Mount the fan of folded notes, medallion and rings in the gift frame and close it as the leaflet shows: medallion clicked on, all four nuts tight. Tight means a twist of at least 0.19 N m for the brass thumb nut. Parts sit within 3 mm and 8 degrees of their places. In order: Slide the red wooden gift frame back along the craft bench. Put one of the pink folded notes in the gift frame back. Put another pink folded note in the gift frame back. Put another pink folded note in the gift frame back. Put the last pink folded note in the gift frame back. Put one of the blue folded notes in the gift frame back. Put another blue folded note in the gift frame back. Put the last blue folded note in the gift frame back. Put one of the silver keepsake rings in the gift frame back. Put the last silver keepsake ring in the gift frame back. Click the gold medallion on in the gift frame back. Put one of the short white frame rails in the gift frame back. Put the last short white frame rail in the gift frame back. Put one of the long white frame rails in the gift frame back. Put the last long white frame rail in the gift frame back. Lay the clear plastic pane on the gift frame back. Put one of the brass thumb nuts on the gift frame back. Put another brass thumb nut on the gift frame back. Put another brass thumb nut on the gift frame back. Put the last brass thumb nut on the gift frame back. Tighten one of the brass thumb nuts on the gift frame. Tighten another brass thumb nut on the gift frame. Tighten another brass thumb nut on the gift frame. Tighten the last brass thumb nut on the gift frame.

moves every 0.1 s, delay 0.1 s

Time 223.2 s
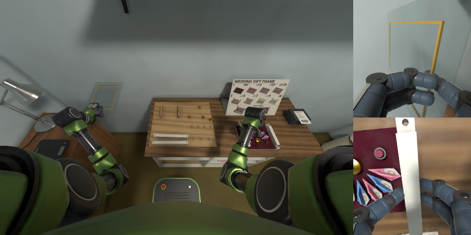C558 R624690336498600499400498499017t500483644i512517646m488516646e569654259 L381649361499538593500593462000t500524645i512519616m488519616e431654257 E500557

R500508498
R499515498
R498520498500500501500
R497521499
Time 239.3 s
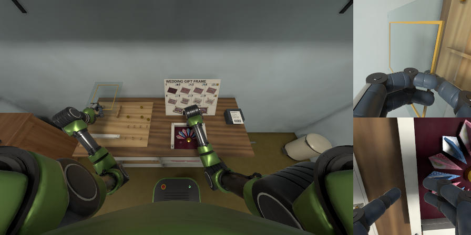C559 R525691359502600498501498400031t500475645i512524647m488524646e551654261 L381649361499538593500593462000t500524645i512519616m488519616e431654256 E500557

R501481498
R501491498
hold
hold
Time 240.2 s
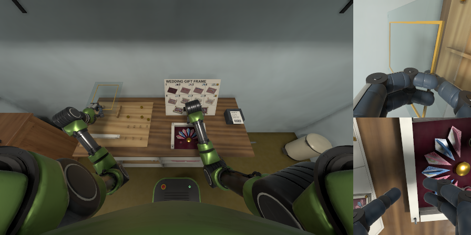C559 R525684359501600497501497400031t500475645i512524647m488524646e548654261 L380649361499538593500593462000t500524645i512519616m488519616e429654256 E500557

B494531500
R496499497 B493540500
B492547500
B492552501
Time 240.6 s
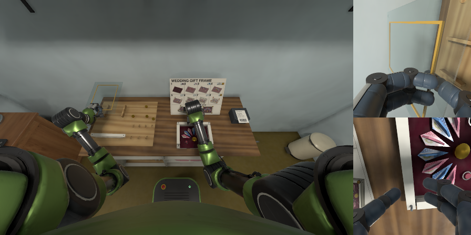C559 R525684357502600497501497400031t500475645i512524647m488524646e547654258 L381649359499538593500593462000t500524645i512519616m488519616e428654253 E500557

B491556501
B491560500
B490562500
B490562501
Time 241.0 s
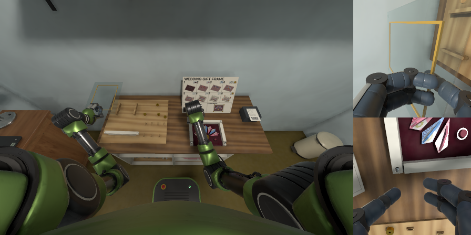C559 R525684358502600497501497400031t500475645i512524647m488524646e547654259 L381649360499537593500593463000t500524645i512519616m488519616e427654254 E500557

B490561501
B490559501
B490555500
B491549500
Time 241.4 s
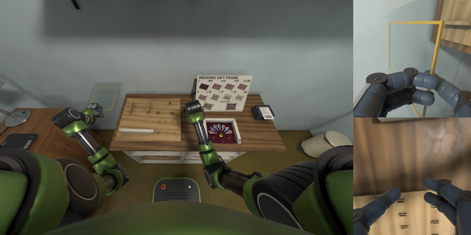C559 R525684357502600497501497400031t500475645i512524647m488524646e548654259 L381649360499538593500593462000t500524645i512519616m488519616e429654254 E500557

B492543500
B493536501
B495528500
B497519500
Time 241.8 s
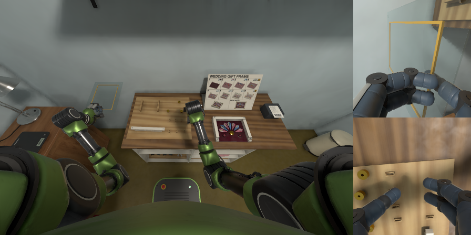C559 R526684358502600497501497400031t500475645i512524647m488524646e550654260 L382649360499538593500593462000t500524645i512519616m488519616e431654254 E500557

B498510500
hold
hold
L502499498
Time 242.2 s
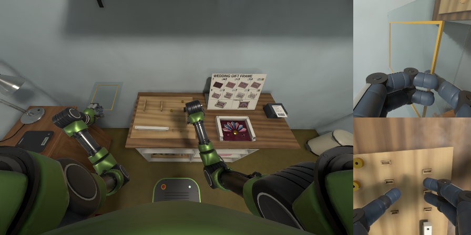C559 R526684358502600497501497400031t500475645i512524647m488524646e551654260 L382649360499538593500593462000t500524645i512519616m488519616e432654254 E500557

hold
hold
R486500497 L500500498
R471500495
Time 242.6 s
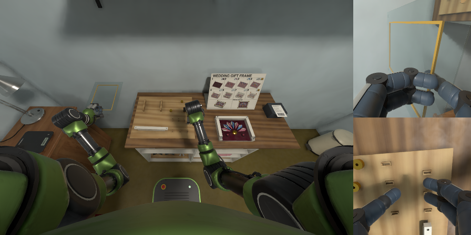C559 R525684357502600497501497400031t500475645i512524647m488524646e550654260 L381649360499538593500593462000t500524645i512519616m488519616e431654254 E500557

R451500493
R436500492501501501500
R425500491
R421500490501502501500
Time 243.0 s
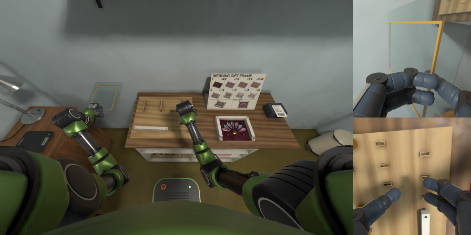C559 R507684356502600498500498400031t500475645i512524647m488524646e543652263 L381649360499538593500593462000t500524645i512519616m488519616e431654254 E500557

R420500489
R420500489502501501500
R421502490502501501500
R423505490
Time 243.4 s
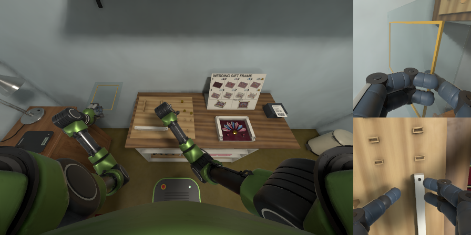C559 R479684352501600499499499400031t500475645i512524647m488524646e531648268 L382649360499538593500593462000t500524645i512519616m488519616e432654254 E500557

R433513491501501501500
R446520492
R467527494
R484529496
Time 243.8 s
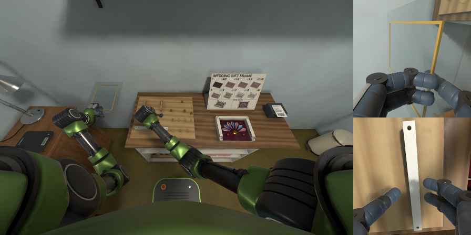C559 R457689350501600500498500400031t500475645i512524647m488524646e519641271 L382649360499538593500593462000t500524645i512519616m488519616e432654254 E500557

R496522497
hold
hold
hold
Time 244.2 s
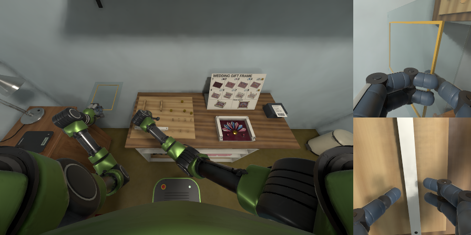C559 R454696349501600500498500400031t500475645i512524647m488524646e518641271 L382649360499538593500593462000t500524645i512519616m488519616e432654254 E500557

R501500499
R501502499
R501511500
R501520500500501501500
R501524499
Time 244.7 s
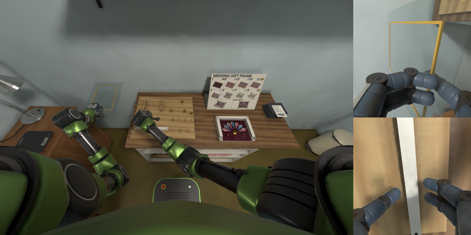C559 R454698350500600500497500400031t500475645i512524647m488524646e518641272 L382649360499538593500593462000t500524645i512519616m488519616e432654254 E500557

R501521499
R501513498501500500500
hold
R501501498
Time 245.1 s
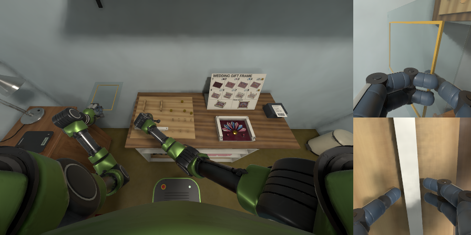C559 R454705350500600500497500400031t500475645i512524647m488524646e518641272 L382649360499538593500593462000t500524645i512519616m488519616e432654254 E500557

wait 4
R502499499
hold
hold
hold
Rt500503500i500496500m500497500
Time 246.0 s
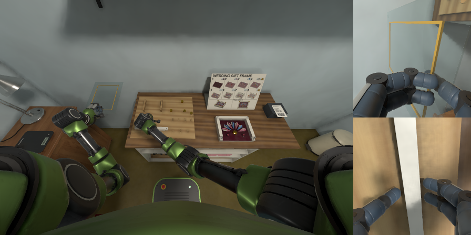C559 R454705350500600500497500400031t500475645i512524647m488524646e518641272 L382649360499538593500593462000t500524645i512519616m488519616e432654254 E500557

Rt500511500i500489500m500489500
Rt500503499i500497499m500498499
Rt500501500i500498500m500499500
Rt500502499i500497499m500498499
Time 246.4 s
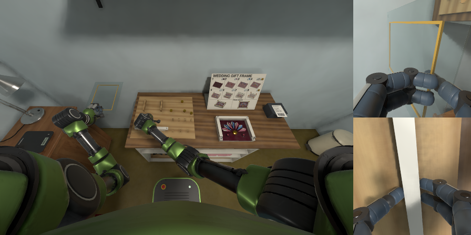C559 R454705350500600500497500400022t500480645i512519646m488520646e518641272 L382649360499538593500593462000t500524645i512519616m488519616e432654254 E500557

Rt500509498i500492498m500493499
Rt500514495i500488496m500489497
Rt500514495i500488496m500489497
hold
hold
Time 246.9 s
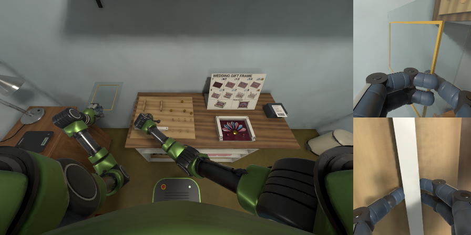C559 R454705350500600500497500400017t500483644i512517646m488517646e518641272 L382649360499538593500593462000t500524645i512519616m488519616e432654254 E500557

R502498498
R502490498
R501479498
R501466499
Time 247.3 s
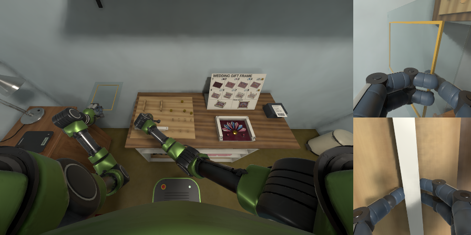C559 R454703350500600500497500400017t500483644i512517646m488517646e519641271 L382649360499538593500593462000t500524645i512519616m488519616e432654254 E500557

R501458498
R501459498
R501466498
R501479499
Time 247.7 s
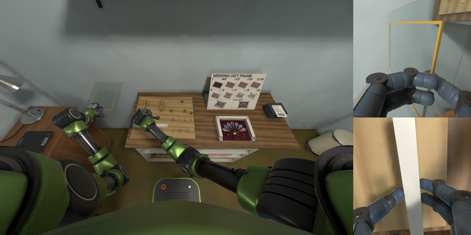C559 R454690350500600501497501400017t500483644i512517646m488517646e518641271 L382649360499538593500593462000t500524645i512519616m488519616e432654254 E500557

hold
hold
hold
hold
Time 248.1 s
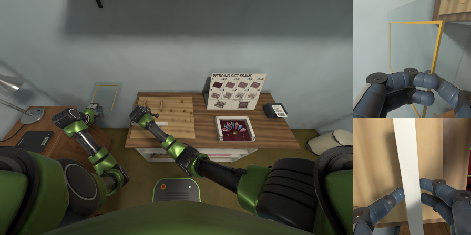C559 R454686350500600500497500400017t500483644i512517646m488517646e518640272 L382649360499538593500593462000t500524645i512519616m488519616e432654254 E500557

B500498500
B501491500
B503481500
B505471500
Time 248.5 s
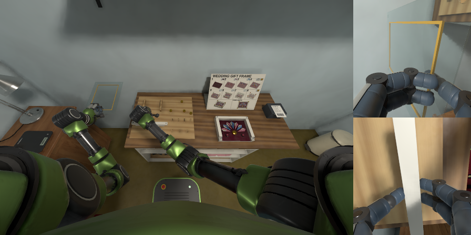C559 R455686350500600500497500400017t500483644i512517646m488517646e520640272 L383650360499537593500593463000t500524645i512519616m488519616e434654255 E500557

B507463501
B508455501
B508448500
B509442500
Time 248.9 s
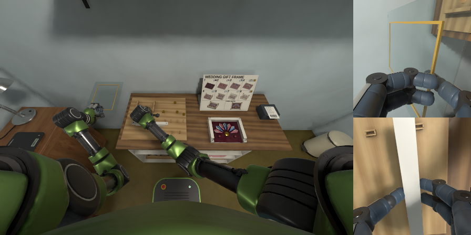C559 R454686350500600500497500400017t500483644i512517646m488517646e519641272 L383649360499538593500593462000t500524645i512519616m488519616e433654254 E500557

B510438501
B511435501
B511433501
B511433501
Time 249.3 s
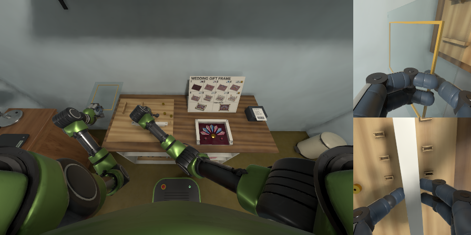C559 R454686350500600500497500400017t500483644i512517646m488517646e518640272 L382649360499538593500593462000t500524645i512519616m488519616e432654254 E500557

R501500498 B511434501
B511437501
B510441501
Rt500512496m500489496 B509447500
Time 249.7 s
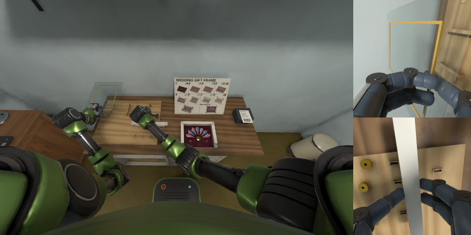C559 R453686350500600500497500400017t500483644i512517646m488517646e517640272 L381649359499538593500593462000t500524645i512519616m488519616e431654254 E500557

B507454500
B505461500
B503470500
B502479500
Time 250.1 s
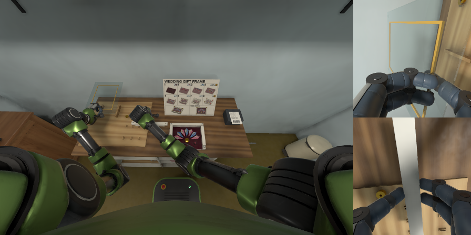C558 R453686352500600501497501400017t500483645i512517646m488517646e515640274 L381648361499537593500593463000t500524645i512519616m488519616e429654257 E500557

B500489500
hold
hold
hold
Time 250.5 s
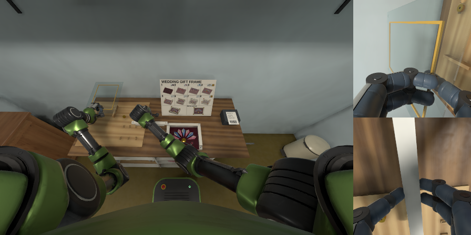C558 R453686353500600500497500400017t500483645i512517646m488517646e517639275 L381649362499538593500593462000t500524645i512519616m488519616e431654258 E500557

hold
hold
hold
hold
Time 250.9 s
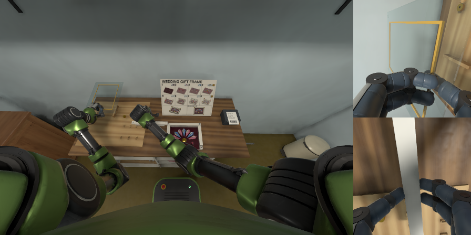C558 R453686353500600500497500400017t500483645i512517646m488517646e516640275 L381649362499538593500593462000t500524645i512519616m488519616e430654258 E500557

hold
R512500491
R526500483
R544500473
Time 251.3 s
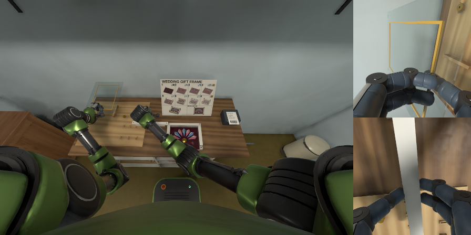C558 R457686350500600500497500400017t500483645i512517646m488517646e520642273 L381649362499538593500593462000t500524645i512519616m488519616e431654257 E500557

R557500465499500500500
R565500460
R568500458498499500500
R568500458
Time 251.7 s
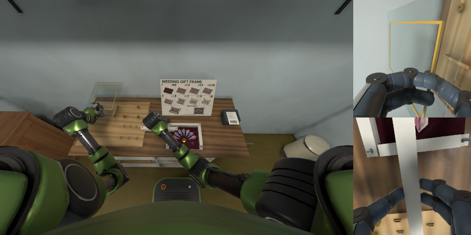C558 R477686338499600500497500400017t500483645i512517646m488517646e536652260 L381649362499537593500593463000t500524645i512519616m488519616e430654258 E500557

R569501458498499499500
R569501458498499499500
R568501458498499499500
R563504460
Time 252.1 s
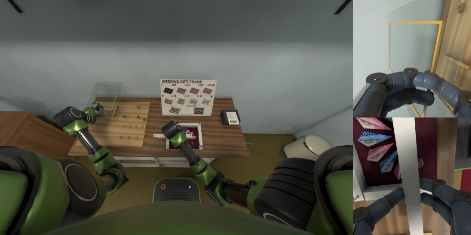C558 R502686324499600498498498400017t500483645i512517646m488517646e554657243 L381649362499538593500593462000t500524645i512519616m488519616e430654258 E500557

R555508465
R538516475
R522520485
R508517493
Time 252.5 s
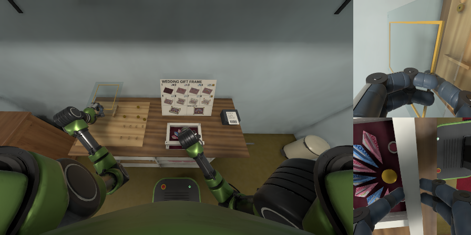C558 R517690315499600497499497400017t500483645i512517646m488517646e565657229 L381649362499537593500593463000t500524645i512519616m488519616e430654258 E500557

R502509497
hold
hold
hold
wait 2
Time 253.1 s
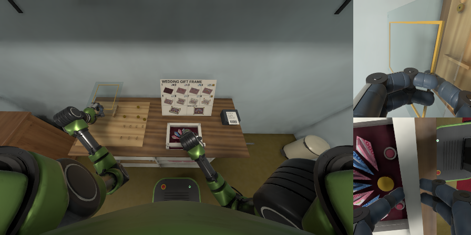C558 R518692314500600497499497400017t500483645i512517646m488517646e566656228 L381649362499538593500593462000t500524645i512519616m488519616e430654258 E500557

R497501498
hold
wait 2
R496507499
R494515500500501501500
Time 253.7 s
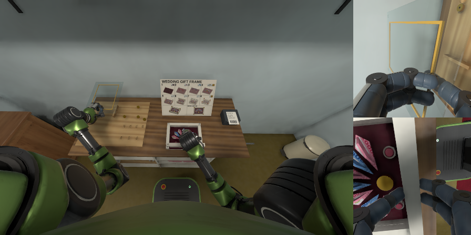C558 R517693314500600497499497400017t500483645i512517646m488517646e566656228 L381649362499538593500593462000t500524645i512519616m488519616e430654258 E500557

R494521499
R497523497
R499521496
R499517497
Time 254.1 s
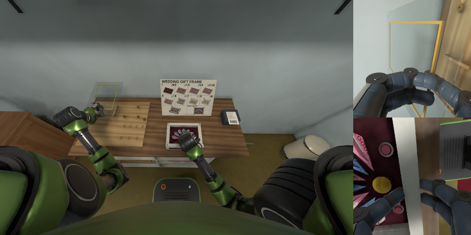C558 R516699314499600497498497400017t500483645i512517646m488517646e566656227 L381649362499538593500593462000t500524645i512519616m488519616e430654258 E500557

R499511498
hold
R499502498
hold
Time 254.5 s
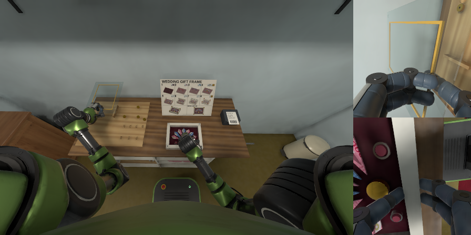C558 R516703314499600497498497400017t500483645i512516646m488517646e567656227 L381649362499538593500593462000t500524645i512519616m488519616e430654258 E500557

hold
Rt500507498i500495499m500494498
Rt500501500i500499500m500499500
Rt500499500i500501500m500502500
Rt500498500i500503500m500503500
Rt500497500i500504500m500504500
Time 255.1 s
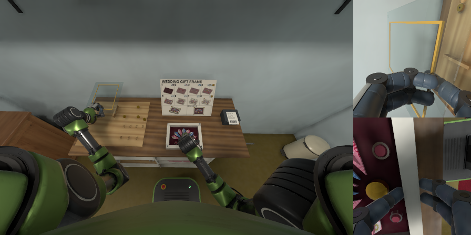C558 R516703314499600497498497400021t500480645i512518647m488518646e567656227 L381649362499538593500593462000t500524645i512519616m488519616e430654258 E500557

Rt500496500i500505500m500504500
Rt500495500i500504500m500504500
Rt500497500i500503500
hold
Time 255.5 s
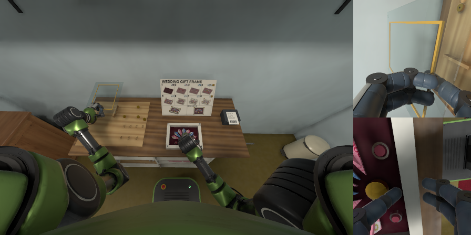C558 R516703314499600497498497400031t500475645i512523647m488523646e567656227 L381649362499538593500593462000t500524645i512519616m488519616e430654258 E500557

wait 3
R499493499
R499480499
R501464499500502500500
R505451498500506499500
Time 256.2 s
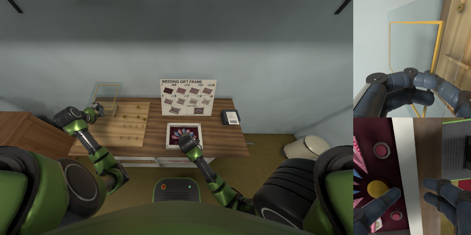C558 R516699314499600497498497400031t500475645i512524647m488524646e566656227 L381649362499538593500593462000t500524645i512519616m488519616e430654258 E500557

R518447499500512499500
R538450499500518499500
R558458500500523500500
R573467500500528499500
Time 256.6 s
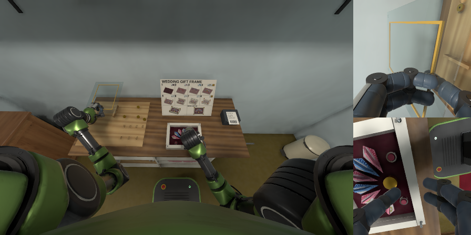C558 R524681314499600498482497402031t500475645i512524647m488524646e564656228 L381649362499538593500593462000t500524645i512519616m488519616e430654258 E500557

R581474500500533499500
R584478500500536498500
R585479500500537498500
R585479501500538497500
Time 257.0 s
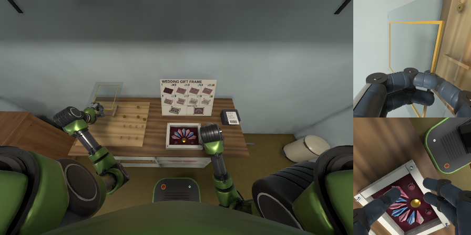C558 R552671315497600498446497416031t500475645i512524647m488524646e560656226 L381649362499537593500593462000t500524645i512519616m488519616e430654258 E500557

R586479501500538497500
R586479501500537497500
R586479500500535497500
R586478500500532498500
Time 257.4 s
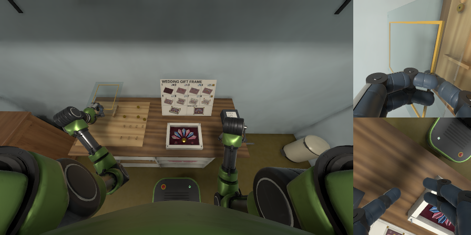C558 R582664316498600499415498447031t500475645i512524647m488524646e557657237 L381649362499538593500593462000t500524645i512519616m488519616e430654258 E500557

R584479500500528498500
R580480500500523498500
R567486500499516498500
R548495500
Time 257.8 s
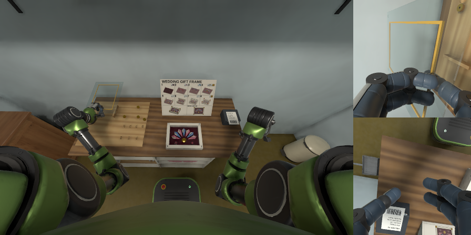C558 R610657317498600500403499477031t500475645i512524647m488524646e565656253 L381649362499538593500593462000t500524645i512519616m488519616e430654258 E500557

R528501499
R513503498
hold
hold
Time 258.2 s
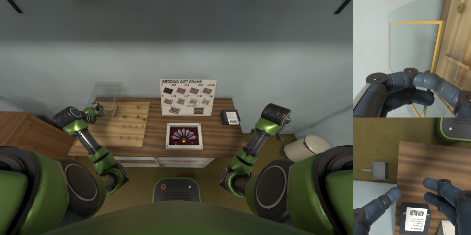C558 R620657317499600499402499481031t500475645i512524647m488524646e567655255 L381649362499538593500593462000t500524645i512519616m488519616e430654258 E500557

hold
hold
L511503496500501500500
R499500499 L525507493500503500500
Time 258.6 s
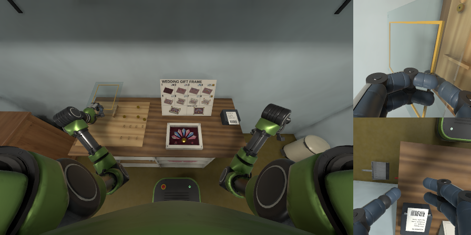C558 R620657317500600499402500481031t500475645i512524647m488524646e567655255 L382649362499538593500593462000t500524645i512519616m488519616e430654257 E500557

L541512489500508500500
L551514486500513500500
L558516484499519500500
L560517484498523500500
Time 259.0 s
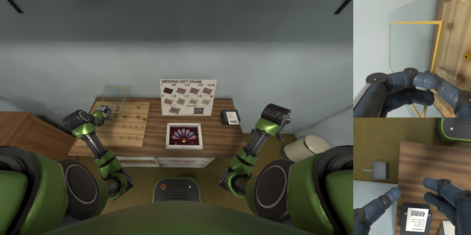C558 R620657317500600499402500481031t500475645i512524647m488524646e567655255 L399654358511539592494592462000t500524645i512519616m488519616e438656250 E500557

L561518484498526500500
L561518484498528500500
L561517484498530501500
L561517485497531501500
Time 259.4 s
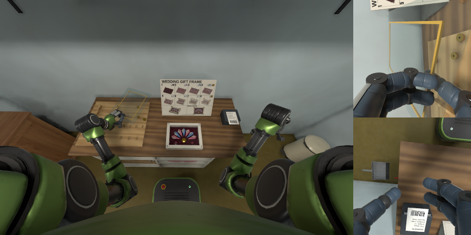C558 R620657317500600499402500481031t500475645i512524647m488524646e567655255 L421660353539542582481591463000t500524645i512519616m488519616e443657245 E500557

L560516486497531502500
L559517486498532502500
L558517486498532502500
L558517486498532502500
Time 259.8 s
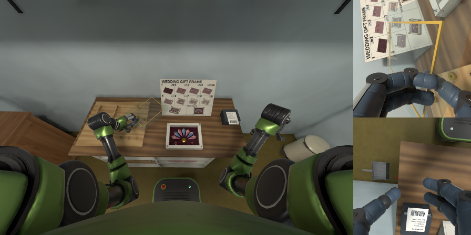C558 R620657317500600499402500481031t500475645i512524647m488524646e567655255 L443666348565546560465589470000t500524645i512519616m488519616e444657245 E500557

L560516486498531502500
L561516486499531502500
L562516486499530502500
L563517486499528502500
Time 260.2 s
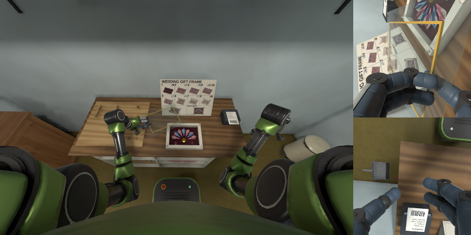C558 R620657317500600499402500481031t500475645i512524647m488524646e567655255 L465671343581550531453587483000t500524645i512519616m488519616e445657247 E500557

L563518485499526502500
L562519485500523502500
L556523487500519501500
L547527489500514501500
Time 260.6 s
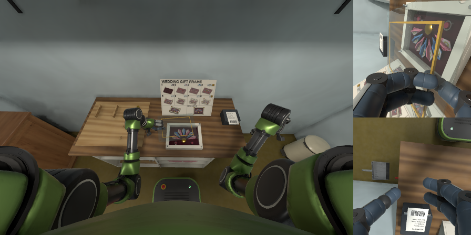C558 R620657317500600499402500481031t500475645i512524647m488524646e567655255 L487678338585552506448585497000t500524645i512519616m488519616e447657250 E500557

L530529492500508500500
L515528495
L505519497
hold
